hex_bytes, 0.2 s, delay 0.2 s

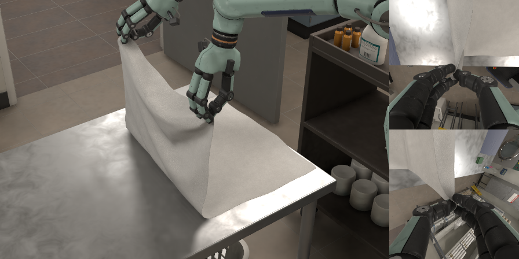R -195 826 1670, -75 65 -9, -51 -67 -54, 0, tips 0 -7 177, 15 5 179, -15 9 178. L 28 853 1307, -20 97 -14, 79 25 56, 0, tips 0 9 177, 15 -6 179, -15 -2 178. Camera 1191, 0 57 82, 100 0 0

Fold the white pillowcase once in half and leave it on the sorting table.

7F36B67908C38A3814FF68008008008008008008008008007F698F818800800800FF3800800800800800800800800800
